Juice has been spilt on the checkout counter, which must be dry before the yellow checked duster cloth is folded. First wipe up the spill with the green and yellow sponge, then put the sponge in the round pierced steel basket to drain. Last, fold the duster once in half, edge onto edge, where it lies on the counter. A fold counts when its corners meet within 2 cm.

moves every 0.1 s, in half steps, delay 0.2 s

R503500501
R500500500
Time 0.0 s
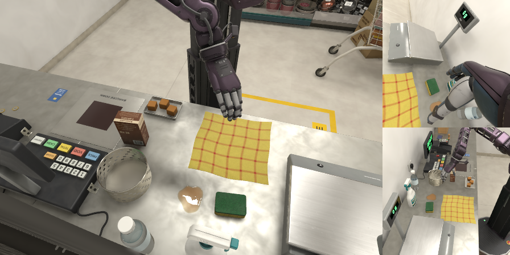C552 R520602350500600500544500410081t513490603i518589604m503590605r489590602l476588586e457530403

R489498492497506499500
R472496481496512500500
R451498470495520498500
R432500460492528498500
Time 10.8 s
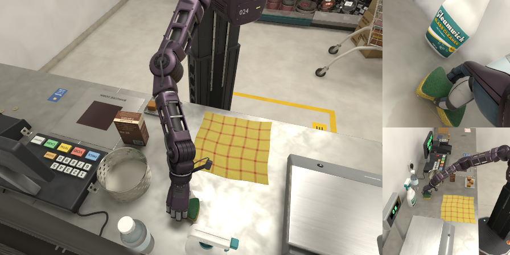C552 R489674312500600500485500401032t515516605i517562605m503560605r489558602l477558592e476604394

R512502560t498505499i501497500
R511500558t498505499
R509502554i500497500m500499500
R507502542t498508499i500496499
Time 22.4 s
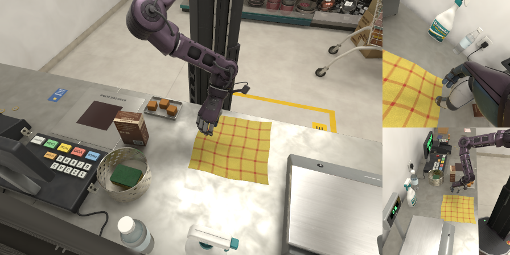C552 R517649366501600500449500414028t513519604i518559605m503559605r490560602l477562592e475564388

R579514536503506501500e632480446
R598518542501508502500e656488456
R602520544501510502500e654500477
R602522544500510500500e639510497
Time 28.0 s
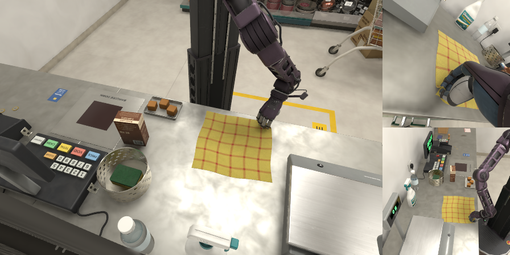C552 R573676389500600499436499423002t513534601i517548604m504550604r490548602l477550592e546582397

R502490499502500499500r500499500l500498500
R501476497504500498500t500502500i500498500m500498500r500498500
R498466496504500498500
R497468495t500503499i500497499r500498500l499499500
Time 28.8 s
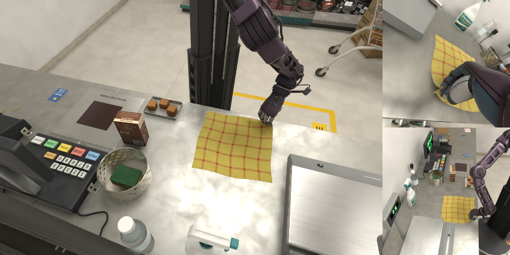C552 R573669388501600502436502423000t513536602i517548604m504547604r490545602l476546592e544577391

Rt500504499m500499500
R501498502
R501490497500498500500i500495499r500499500l500499500
R499476489497494499500m500498500
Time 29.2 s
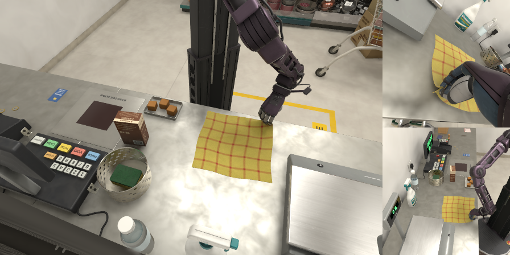C552 R573668388501600502436502423000t513536603i518547604m504546604r490544602l477545592e544576391

R494456476497490499500t500505498r500499500e490458474
R491440464498488501500i499495498m500498499r500499500l500499500
R488436445498486501500t500506498r500498500
R482442430498484501500l500499500
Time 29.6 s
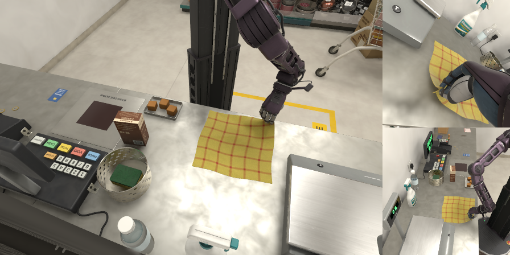C552 R572658381501600501442501419000t513536603i518547605m504545604r490543602l477544592e541568386

R480456418499482503500
R480470413499482503500e465460478
R481488415498476501500e466476484
R482502421499468498500e452500487
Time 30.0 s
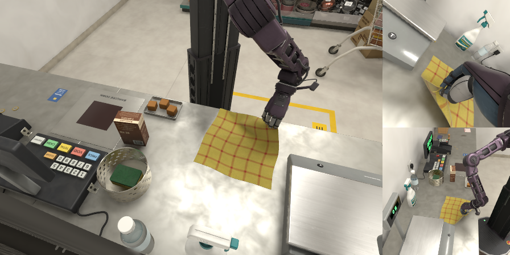C552 R568650365500600500452500412000t513536603i517547605m504545604r490541602l477544592e533558380

R482514425500462500500e443522492
R483526432498462501500e445534500
R486538437497462499500e454544507
R488546445499462498500e466550512
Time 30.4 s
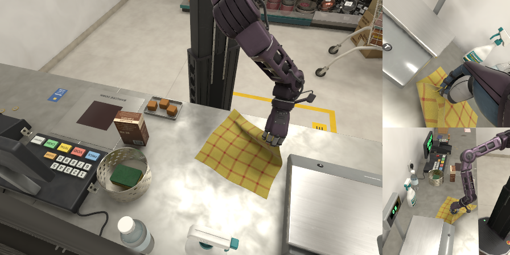C552 R564654346500600500479500402000t513536603i517547605m504545604r490541602l477543592e523561378

R489552456499462498500e473556517
R493556467497466499500e491554521
R495554478498478501500e508548523
R498550488500490500500e520544523
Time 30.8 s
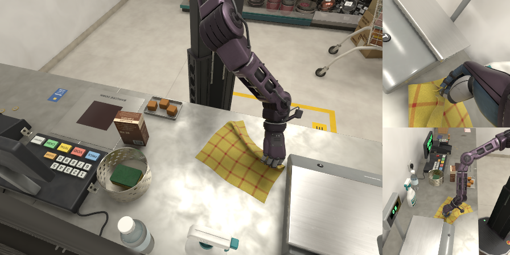C552 R562664337500600500503500400000t513536603i517547605m503545604r490541602l477543592e518572382

R502542495e520540523
R501532497
R500516500
hold
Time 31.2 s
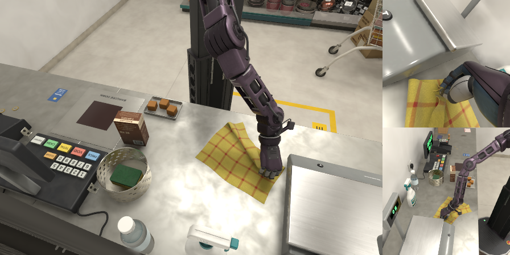C552 R561673335500600500507500400000t513536603i517547605m503545604r490541602l477543592e522580386

hold
hold
hold
hold
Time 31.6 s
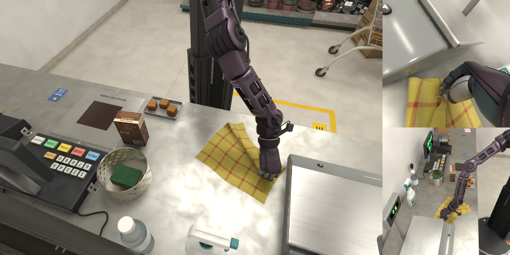C552 R561674335500600500507500400000t513536603i517547605m503545604r490541602l477543592e522581387

R502498504
hold
hold
hold
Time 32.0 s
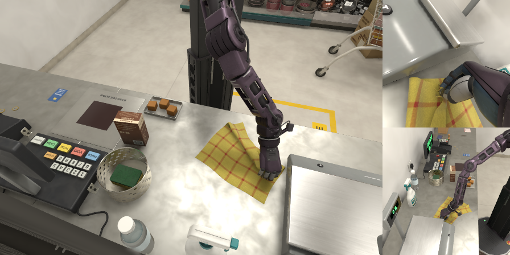C552 R561674335500600500507500400000t513536603i517547605m503545604r490541602l477543592e522581387

R497490499499504498500
R494480494498510496500
R491470484495516496500
R488466474495522496500
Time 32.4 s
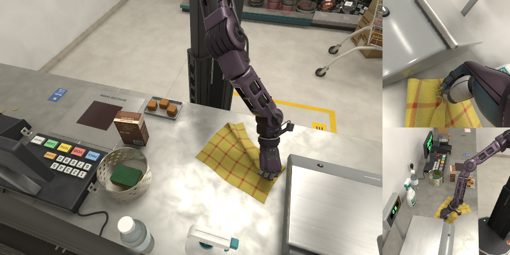C552 R561672334501600499504499400000t513536603i517547605m503545604r490541602l477543592e521579386

R484468467496524493500
R482474462496526493500
R478482460496526493500
R481488460494524494500
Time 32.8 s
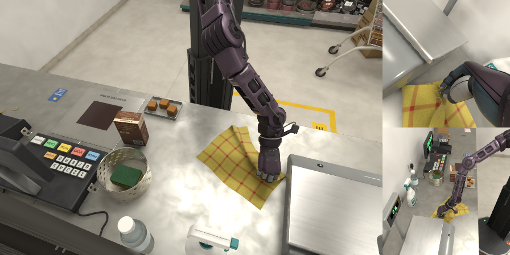C552 R557665327506600496486497401000t513536603i517547605m503545604r490541602l477543592e519577384

R484494467495518496500
R490496478496512497500
R495496491
hold
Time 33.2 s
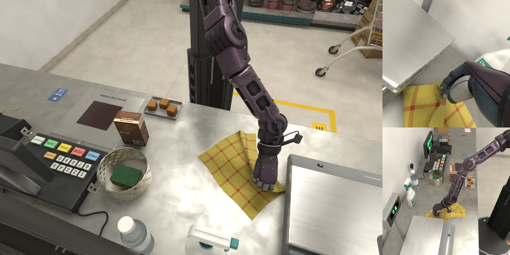C552 R554664319508599492472495404000t513536603i517547605m503545604r490541602l477543592e522579386

R501498502
hold
hold
hold
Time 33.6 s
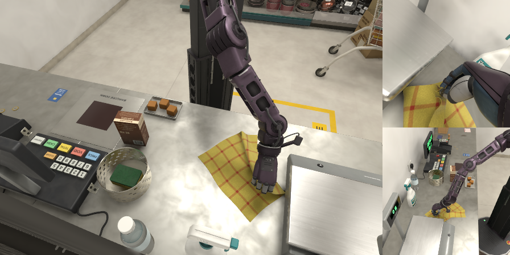C552 R554664319508599492472494404000t513536603i517547605m503545604r490541602l477543592e523579386

R505504509501498502500
R507512517504494503500
R512524526506488506500
R516532533507486508500
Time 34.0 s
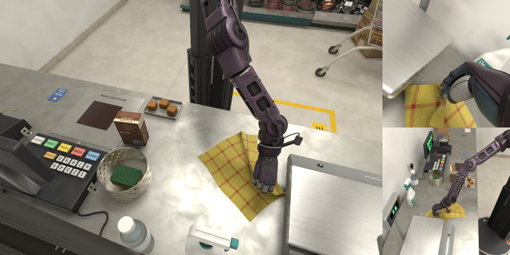C552 R554665320508599493474495404000t513536603i517547605m503545604r490541602l477543592e523580386

R515532531507486508500
R512532526507486508500
R509524516504490507500
R507520512502494504500
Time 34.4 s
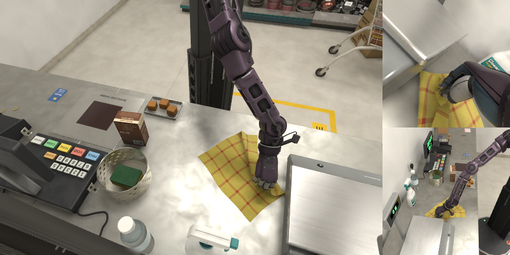C552 R557673327502600499485499401000t513536603i517547605m503545604r490541602l477543592e527584390

R504510507501496502500
hold
hold
hold
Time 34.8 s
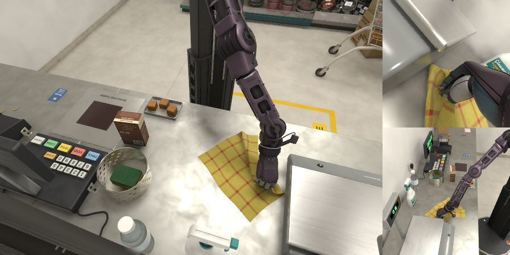C552 R558675328500600500488500401000t513536603i517547605m503545604r490541602l477543592e531587393

hold
hold
R501500502
hold
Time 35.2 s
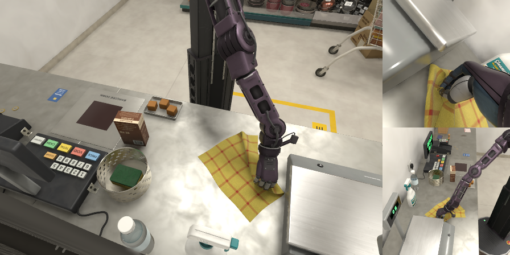C552 R558675327500600500488500401000t513536603i517547605m503545604r490541602l477543592e531587393

hold
hold
R501500506500498500500
R502500512500496500500
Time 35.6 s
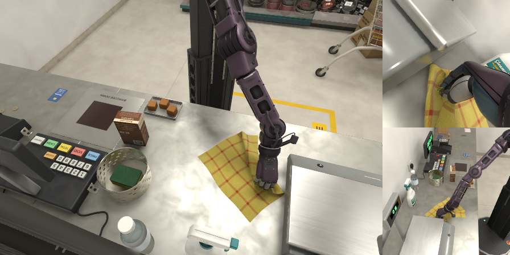C552 R558675327500600500488500401000t513536603i517547605m503545604r490541602l477543592e532588394

R502500524500492500500
R503500539500486500500
R505500550500480500500
R506500556502478499500
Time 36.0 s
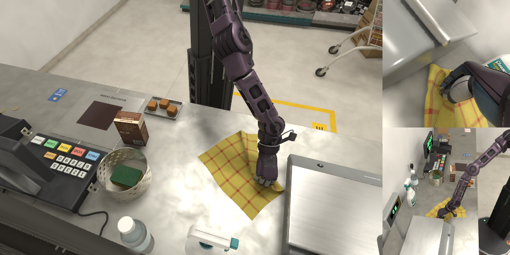C552 R558675332500600500494500400000t513536603i517547605m503545604r490541602l477543592e524584389

R504500557502476499500
R502500554500474500500
R501502552500474500500
R500502550500474500500
